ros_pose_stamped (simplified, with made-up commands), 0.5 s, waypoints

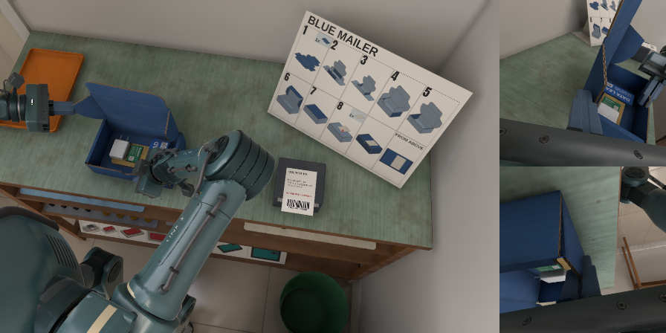R 365 34 42, -10 61 -79, -97 -24 -6, 3. L 440 228 126, 59 -74 -34, -78 -62 0, 0. Base. Camera 146 -380 984, 36 17 -92, 44 -90 1
right_pose: {position: {x: 0.3649, y: 0.0335, z: 0.0422}, orientation: {x: -0.751, y: 0.575, z: 0.236, w: 0.224}}
right_gripper: {position: 0.0027}
left_pose: {position: {x: 0.4400, y: 0.2279, z: 0.1264}, orientation: {x: 0.737, y: -0.356, z: 0.518, w: 0.249}}
left_gripper: {position: 0.0000}
base: {forward: 0.0000, left: 0.0000, turn_left: 0.000}

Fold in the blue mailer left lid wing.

right_pose: {position: {x: 0.3661, y: 0.0339, z: 0.0392}, orientation: {x: -0.750, y: 0.576, z: 0.235, w: 0.223}}
right_gripper: {position: 0.0000}
left_pose: {position: {x: 0.4277, y: 0.2199, z: 0.1261}, orientation: {x: 0.735, y: -0.360, z: 0.516, w: 0.251}}
base: {forward: -0.0001, left: 0.0000, turn_left: 0.000}
